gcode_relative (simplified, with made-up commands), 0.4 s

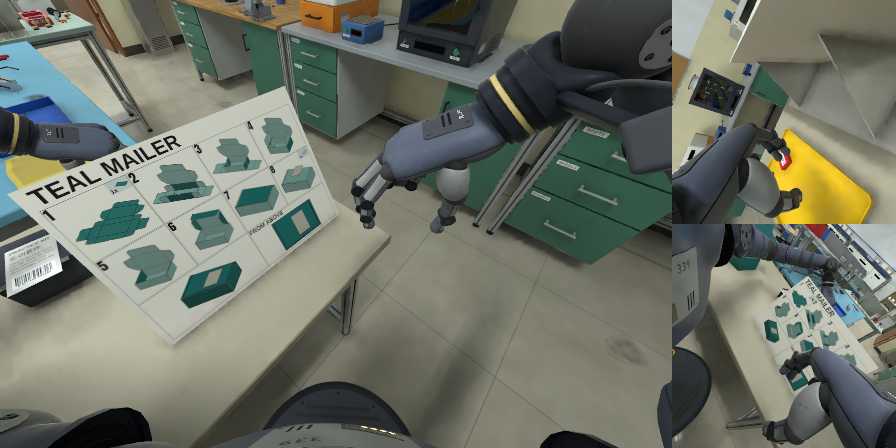R 330 -70 241, 0 0 -100, 14 99 0, 66, tips 15 6 125, 23 87 125, 7 87 125, -10 40 66, -21 39 59. L 495 434 147, 31 9 -95, -45 89 -7, 46, tips 15 -16 124, 24 -77 125, 6 -77 125, -10 -40 66, -21 -39 59. Base. Head 2 50. Camera 127 3 475, 64 3 -77, 4 -100 0

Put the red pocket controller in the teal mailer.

T2 G91 G1 X26.6 Y-7.5 Z-4.2 A0.0 B-0.8 C0.8 S61.3
T2 M100 (thumb) 0.2 9.9 -0.1
T2 M100 (index) 0.0 -9.7 -0.2
T2 M100 (middle) -0.1 -9.7 -0.5
